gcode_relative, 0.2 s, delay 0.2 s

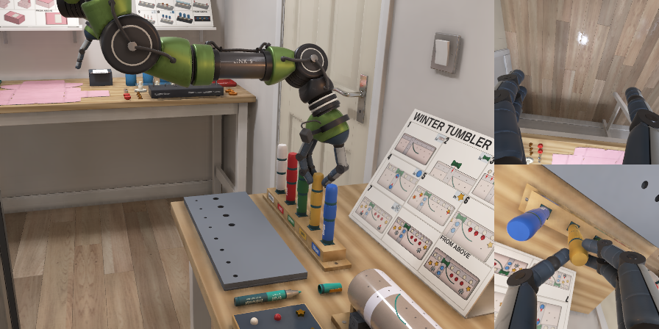R 586 -286 136, -3 11 -99, -53 84 11, 13, tips 0 -16 144, 12 15 146, -12 14 146. L 253 741 238, 0 0 -100, -100 0 0, 126, tips 0 75 145, 12 -74 147, -12 -74 147. Base. Camera 72 -1178 519, 34 88 -33, 93 -36 2

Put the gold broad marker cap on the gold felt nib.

T1 G91 G1 X0.3 Y-0.6 Z4.5 A0.0 B0.0 C0.0 S0.5
